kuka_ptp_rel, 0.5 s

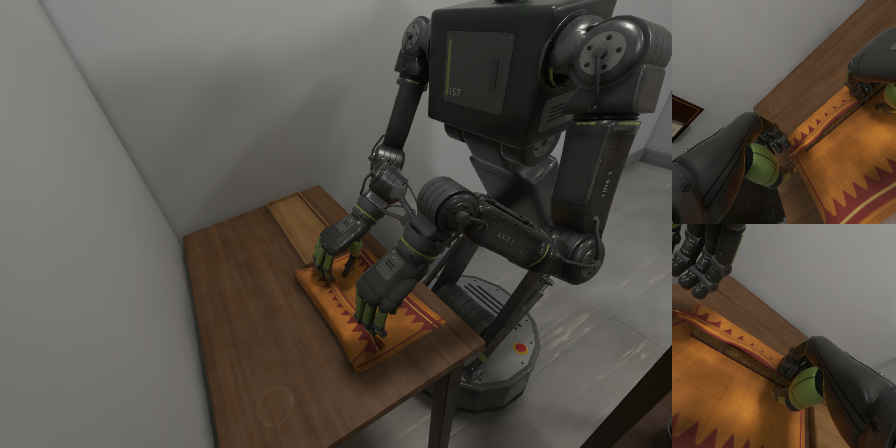R joints 25 0 -53 97 -22 -81 53, 490 44 49, 25 0 -97, 97 -1 25, 19, tips 15 29 124, 21 64 125, 4 63 125, -13 65 121, -27 67 109. L joints 17 14 -8 116 14 -93 9, 482 209 93, 0 0 -100, -100 10 0, 21, tips 15 -29 124, 21 -65 126, 4 -65 125, -13 -65 121, -28 -68 109. Torso joints 448. Base. Camera 652 504 549, -29 -75 -60, -88 45 -14

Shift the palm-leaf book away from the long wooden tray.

R: PTP_REL {A1 -0.08, A2 6.11, A3 3.87, A4 9.68, A5 10.49, A6 -6.67, A7 -6.30}
R: GRIP(20.3)
L: PTP_REL {A1 1.14, A2 0.81, A3 -0.84, A4 -2.69, A5 0.70, A6 2.05, A7 -2.41}
SET_torso({t1 0.8})
